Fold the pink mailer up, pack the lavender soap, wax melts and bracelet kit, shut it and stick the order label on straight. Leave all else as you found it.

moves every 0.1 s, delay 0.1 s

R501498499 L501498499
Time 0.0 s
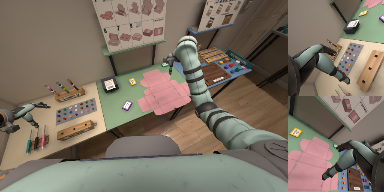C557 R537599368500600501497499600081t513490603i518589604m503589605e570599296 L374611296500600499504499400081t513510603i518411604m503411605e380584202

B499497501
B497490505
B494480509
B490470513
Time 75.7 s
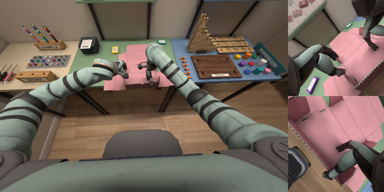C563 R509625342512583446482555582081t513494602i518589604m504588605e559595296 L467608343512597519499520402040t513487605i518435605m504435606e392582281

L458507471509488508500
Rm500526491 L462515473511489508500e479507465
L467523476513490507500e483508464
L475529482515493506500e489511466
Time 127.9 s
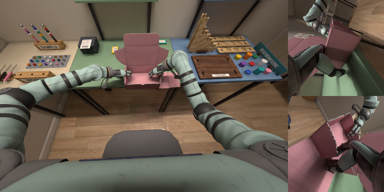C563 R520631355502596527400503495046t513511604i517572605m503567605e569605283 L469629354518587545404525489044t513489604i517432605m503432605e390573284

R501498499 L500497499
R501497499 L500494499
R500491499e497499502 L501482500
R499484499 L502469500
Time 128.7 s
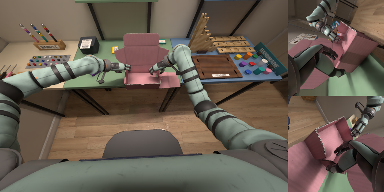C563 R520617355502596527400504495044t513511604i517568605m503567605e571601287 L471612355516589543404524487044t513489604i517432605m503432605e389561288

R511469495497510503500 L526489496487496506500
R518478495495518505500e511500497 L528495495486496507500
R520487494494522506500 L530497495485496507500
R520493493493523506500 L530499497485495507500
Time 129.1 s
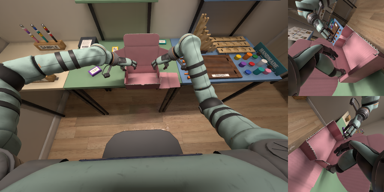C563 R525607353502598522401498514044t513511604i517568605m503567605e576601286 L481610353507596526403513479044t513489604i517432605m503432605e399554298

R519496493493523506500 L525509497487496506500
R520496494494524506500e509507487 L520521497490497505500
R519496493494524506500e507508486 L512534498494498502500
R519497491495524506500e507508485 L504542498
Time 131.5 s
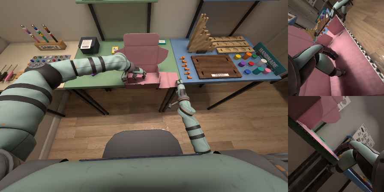C563 R555636343504569573504427569044t513511604i517568605m503567605e571620224 L491631353498600508404500472044t513489604i518433605m503432605e414565304

hold
hold
R501486504500499500500
R501473506 Lt500501501
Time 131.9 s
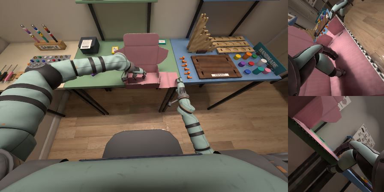C563 R555635344504569573504427569044t513511604i517568605m503567605e574620226 L491631353498600508404500472044t513489604i518433605m503432605e414565304

R498469504500499500500
R495469501500498500500
R492469500500498500500
R489470501500498500500
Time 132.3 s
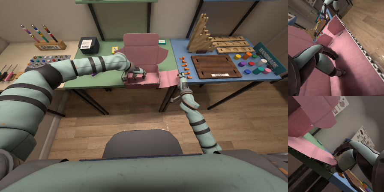C563 R554622345502569573502427569045t513510604i517568605m503567605e581618230 L491631353497600508404500472044t513489605i518433605m503432605e414565304

R486471501500498500500 Li500500501
R484471501500498500500e506499516
R481474501499497500500t499502500e503499518 Li500499500
R478478501499496500500
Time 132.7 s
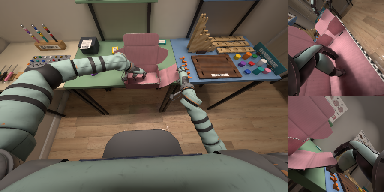C563 R547608345499569572500428569045t513510604i517568605m503567605e583618237 L491631353498600508404500472044t513489605i518433606m503432605e414565304

R475479503499495500500
R474481504499495500500 Lt500501500
R474485504498495500500t501502500
R473487504498494500500t501503500
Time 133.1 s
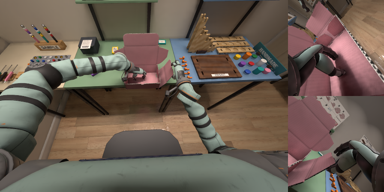C563 R536601346494570571495429570045t511510604i517568605m503567605e579619245 L491631353497600508404500472044t513489605i518433605m503432605e414565304

R471490505498492500500 Li501499501
R470493506497491499500t502502501e496497524
R475500505496491499500e500495521
R480507504495491499500e504495516
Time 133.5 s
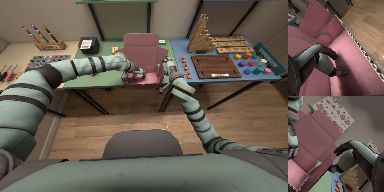C563 R524598347487573567486431571043t512512605i517568605m503567605e577618254 L491631353498600508404500472044t513489604i518433605m503432605e414565304

R481509503494490499500
R481509504493490498500
R482510505492491498500t502499500
R483513506491491497500t503499499
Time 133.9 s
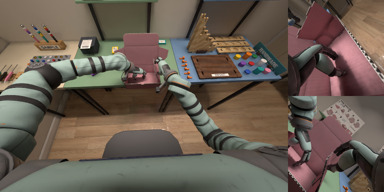C563 R516602348480579558474439575042t511513605i517568605m503567605e579615262 L491631353498600508404500472044t513489604i518433605m503432605e414565304

R485515506491491496500t503499499
R488517506490491496500t504499499
R490518505489491496500
R492516503490492495500
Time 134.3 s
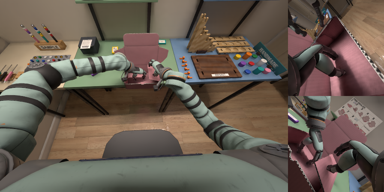C563 R510610350478588543460452578043t513512604i517568605m503567605e580611270 L491631353498600508404500472044t513489604i518433605m503432605e414565304

R495509502494495497500t502498501
Rt501498501
R499500501499500500500 Li500498500
Rt500497500
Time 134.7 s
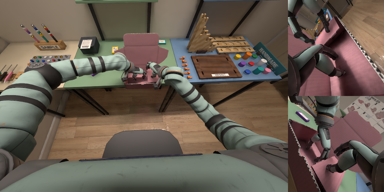C563 R508613350480592535454460579043t514512604i517568605m503567605e581609273 L491631353498600508404500472044t513489604i518433605m503432605e414565304

Rt500497500
R501498500t499501500i500497500m500497500
R508487500501497500500t499504500i500495500m500495500
R515474501502493501500t499504500m500495500
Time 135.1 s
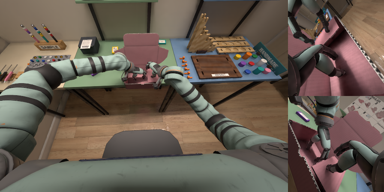C563 R509612350479592534453460579041t514513604i517567605m503566605e583608274 L491631353498600508404500472044t513489604i518432605m503432605e414565304

R521469502501490501500t499504500i500495500m500496500 L498511499i501499501
R525471502500488500500t500504500i500498500m500499500
R528477503499485499500t501510498i500494499m500497499
R531484503498483498500t501516497i500490498m500495499
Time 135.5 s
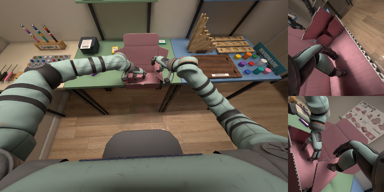C563 R520599350473591530439460568030t513519604i517561605m503561605e598596278 L491631353498600508404500472044t513489604i518433605m503432605e414565304

R532488505498483497500t500499500i501500500m500499500 Lt500501500
R532490506499483497500m500501501
R529495504502484497500
R526501502505485498500
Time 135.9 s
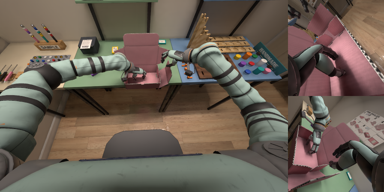C563 R532595351471593524423463553027t513521604i518560605m503560605e610583278 L491631353498600508404501472044t513489604i518433606m503432605e414565303

R523506500508485498500
R519508499510486498500
R516510499511487498500
R514513499511487498500 Li500498500
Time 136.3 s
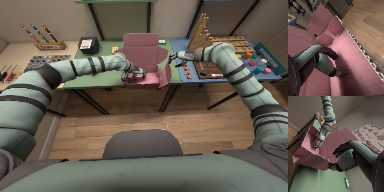C563 R542598351468590529413460529030t513518604i518561605m503561606e612585273 L491631353498600508404501472044t513489604i518433606m503432605e413565303

R511521498510488498500
R508528498508491498500
R502531499504495499500
R496529500502498499500 Lt500500501
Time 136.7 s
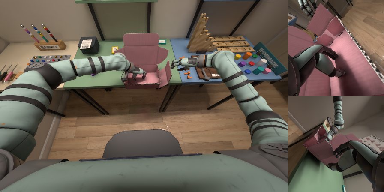C563 R546610350465586536409459509030t513518604i518561605m503561606e609592269 L491631353498600508404500472044t512489604i517433605m503432605e413565304

R486513500502498499500
R478495500503497498500 Li501498500
R475489501504494498500
R474492502504492499500
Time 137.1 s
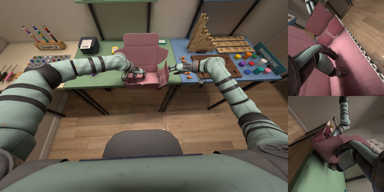C563 R540612350465585538408460503030t513518604i518561605m503560606e605594271 L491631353497600508404500472044t512489605i518433605m503432605e414565304

R474495504503491500500 Li501498501
R474498506503491500500
R474501506503492500500i499501500
R475503505503494500500
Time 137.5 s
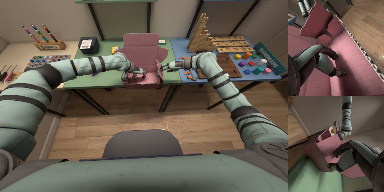C563 R528611352460584537409461489030t513518604i518560605m503561606e599595279 L491631353497600508404500472044t513489605i518433605m503432605e414565304

R482507505503497499500
R489509506502500498500i500501501
R494511506501502497500 Lt500501500
R496511507501502495500
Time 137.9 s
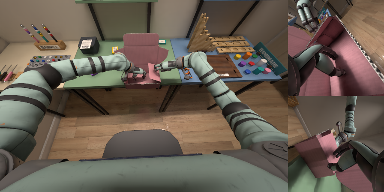C563 R522614354460583539408463484030t513518604i517561605m503561606e594596281 L491631353498600508404500472044t513489605i518432605m503432605e414565304

R496509509500504492500
R496507509500505491500
R497505505500503494500
Ri500498499
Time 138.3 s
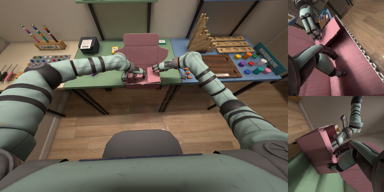C563 R521618357471586541404473489031t513518604i517563606m503561606e593595284 L491631353498600508404500472044t513489604i518432605m503432605e414565304

hold
Ri501497499
Rt500502501i501499500m500497500
R501504501500502499500t500504501m500494500
R502507501500503499500t500504500i500500501
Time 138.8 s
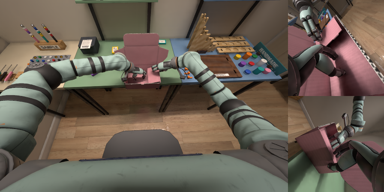C563 R521618358472587541404474490030t513519605i518563605m503559606e593595284 L491631353498600508404500472044t513489604i518432605m503432605e414565304

R502509502500504500500t500506500i499500500m500494500
R502510502500504500500t501508498i499495499m500497499
R502510501499504500500
R502511501499504500500i500496499
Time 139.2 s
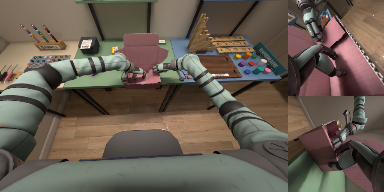C563 R522622358475587543404474496021t512525604i517560605m503557605e593597282 L491631353498600508404500472044t513489604i518432605m503432605e414565304

R502511501499504500500m500496499
R502512500500504500500t501504499i500498500e496509492
R502511500500504500500t501505499i500497500m501494499 Lt500502501i500498500
R502508500499504500500t501505499i500496499m501494498
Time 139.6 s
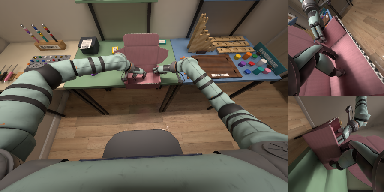C563 R522626358476587544404473501018t513527603i517558605m503557605e592600279 L491631353498600508404500472044t513489604i518432605m503432605e414565304

R502505500499503500500t501506499i500495499m501492498
Rt501506499i500495499 Li501499500
Rt502507498i500494499m500490497
R502504501t502508498i500493499 Lt501503500
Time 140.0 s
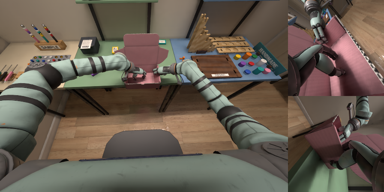C563 R523626358477587545404473504015t512529603i517557605m503558606e592600279 L491631353497600508404500472044t513488604i518432605m503432605e414565304

Rt503509497i500493498
Rt503510497i500492498m501489497
Ri500491497m501489496 Li501500500
Rt503511496m501488496
R502505501t503512496i500490497 Lt501503500
R501506501t503513495
R501508501t503514495i500490497m500488496 Li500500501
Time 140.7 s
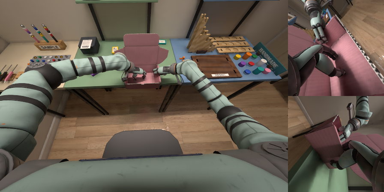C563 R523627358477587545404473504014t512529603i517556604m504557605e592600279 L491632353497600508404500472044t513489604i518432605m503432605e414565304

R502511501t504515494i500489497
R502514501t503518493m500489497
R502517501 Lt501503501
R502519502t504519492i500487496 Li501501501
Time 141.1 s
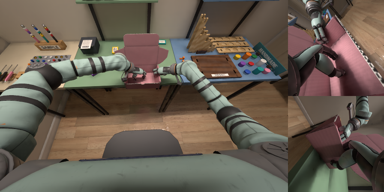C563 R523627359477586545404472504014t510531602i518557604m503558605e592601279 L491632353498600509404501472044t512488604i517432605m503432605e414566304

R501520502
R500521503t506519492i499484495m501486495 Lt502504501
R500521503 Li502501500
R501519503t508520492i500482495m502484495 Lt502504501
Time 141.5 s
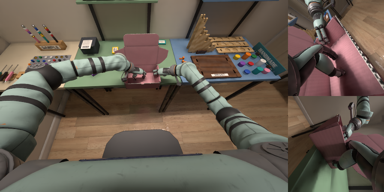C563 R523629359476586546404472504014t507532601i517559604m502560606e591602278 L491632354498600509404501472044t512488604i517432606m503432605e414566305

Rt509521491i501481494 Lt503505501
Li502501500
Rt509522490i500480494m501483495
Lt504505500
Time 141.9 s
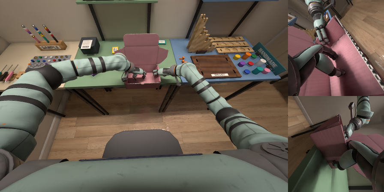C563 R523629359476586546404471504014t507533601i518559605m503560606e591602278 L491632354497600509404500472044t511489605i518432605m503432605e414565305

Rt509523489i499479493m501482494
Rt509524488i499478492
R500514503 Lt505505500
R500509504t510525487i499477492m501481494
R501505504
R501501503
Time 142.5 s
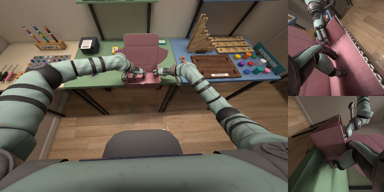C563 R523628358477586545404472504011t508534601i518556604m503558606e591601278 L491631353498600509404500472044t512489604i519433605m503432605e414565304

R500498503
R498496502t507525486i499485494m501487495
R498495501
R498495500t506527484i500484493m500486494 Li499499500
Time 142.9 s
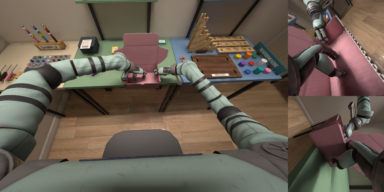C563 R523628358478587544404473504003t510536601i516550603m504553605e592600278 L491631353498600508404500472045t513490604i519434605m503432605e414565303

Lt504502500
Lt504502501
Li499498501
Lt504501501
Li499498501
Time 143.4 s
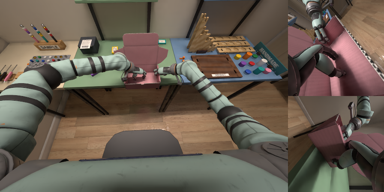C563 R523628358478587544404474504003t510535601i519549603m503552605e592600278 L491631352498600508404500473044t513490605i518433605m503432605e414565303

Li499498501
R499497499 Lt504501500
R499499499 Li499497500
R499502499
R499505499 Lt504500500i499497500
R498508500
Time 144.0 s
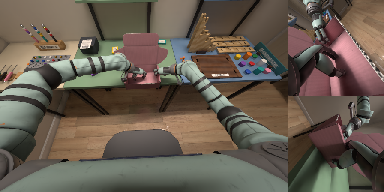C563 R523628358478587545404473504003t509536601i519550603m502553605e591601278 L491631353498600508404500473044t512489604i518433605m503432605e414565303

R498511500
R498513500
R498515500t509526485i498484492m502485493
R499516501 Lt505500501
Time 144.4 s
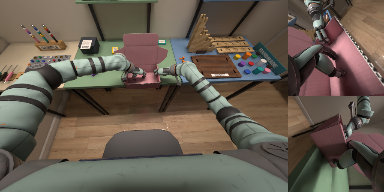C563 R523629359477586545404472504002t507537600i519550603m502553605e591601278 L491632353498600509404500473044t512489604i517433605m503432605e414566304

R498517501 Lt506500501
R498517501
Li501498501
hold
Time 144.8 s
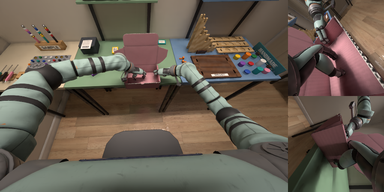C563 R523630359477586546404472504002t506537600i516550603m504553605e591602278 L491632354498600509404500472044t511489604i517432605m503432605e414566305

R498512501 Lt507501501
R499508501
R499504502
R499501502 Lt507501500
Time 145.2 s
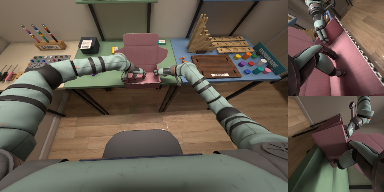C563 R523629358477586545404473504002t507537600i516550603m504553605e591601278 L491631353498600509404500472044t512489605i518433606m503432605e414565304

R499501501 Li501497500
R499501501
hold
hold
R499501500 L497509498i500498500
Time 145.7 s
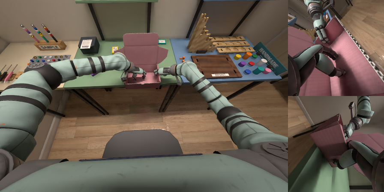C563 R523629358478587544404473504002t508536600i516550603m504553606e592601278 L491631353498600508404500472044t513489604i518432605m503432605e414565304

L497506498
R499500499 L498503498i499498500
R500499499 L498500499
L496498502502500500500i499499501
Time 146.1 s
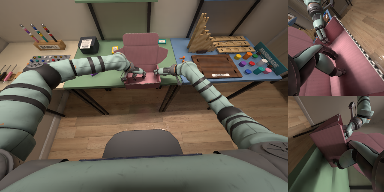C563 R523629357478587544404473504002t508537600i516550603m504553606e592600277 L491631352497600508404500472044t516488605i518431605m503432605e413564302

Rt508523487i501484493m500486493 L495496507506501500500t502502500
Rt506517492i501489496m500489495 L492496510511502500500t499501500i500502500
Rt506516493 L490499512515503501500t495500500
L489501512517504501500
